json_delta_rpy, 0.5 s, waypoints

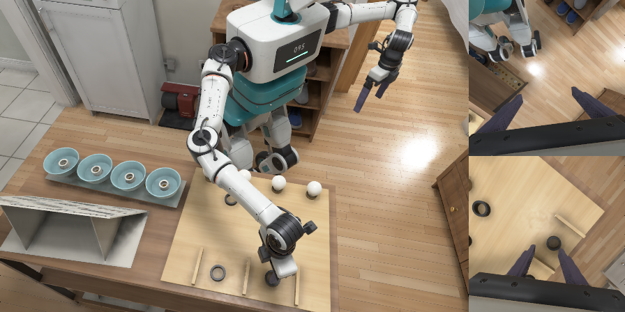R 567 -454 75, -1 1 -100, 94 -34 -1, 60. L 344 250 163, 0 0 -100, 0 100 0, 128. Base. Camera 695 -714 935, -46 39 -79, 61 79 3

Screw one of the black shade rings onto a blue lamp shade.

{"right": {"position": {"x": 21.2, "y": 1.2, "z": -12.0}, "rotation": {"roll": -0.4, "pitch": -0.7, "yaw": 0.2}}, "left": {"position": {"x": -0.5, "y": -0.2, "z": -0.1}, "rotation": {"roll": -0.1, "pitch": 0.1, "yaw": 0.0}}}
